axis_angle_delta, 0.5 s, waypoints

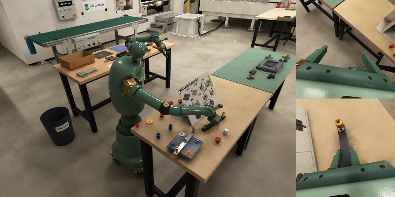R 737 -300 19, 48 41 -78, 65 -76 1, 25. L 369 436 277, 61 -10 -79, -17 -99 0, 110. Base. Camera 346 -1427 953, -9 83 -55, 100 8 -5

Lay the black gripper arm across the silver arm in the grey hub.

right position: -0.2 -0.2 3.5; rotation: 0.04 0.05 -1.00 2.4; gripper: 0.0
left position: 0.0 0.0 0.0
base: 0.0 0.0 0.0
